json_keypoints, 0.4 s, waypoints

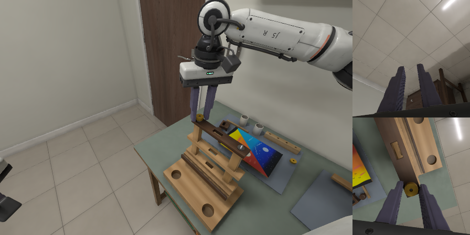R 459 -222 1086, 1 0 -100, 15 99 1, 32. L 386 307 1012, 27 36 -90, -92 36 -13, 24. Base. Head -20 40. Camera 150 -29 1378, 72 -26 -64, -34 -94 0
{"right": {"points": [458.1, -222.4, 1206.0, 455.4, -247.5, 1085.9, 463.2, -196.4, 1086.2]}, "left": {"points": [354.4, 264.5, 1119.8, 366.4, 315.2, 1009.5, 406.5, 299.4, 1015.2]}, "base": [0.0, 0.0, 0.000], "head": [-0.350, 0.697]}

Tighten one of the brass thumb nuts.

{"right": {"points": [458.8, -222.5, 1206.0, 470.2, -239.2, 1086.0, 448.5, -204.7, 1086.1]}, "left": {"points": [354.4, 264.5, 1120.0, 366.4, 315.3, 1009.7, 406.5, 299.4, 1015.4]}, "head": [-0.347, 0.698]}
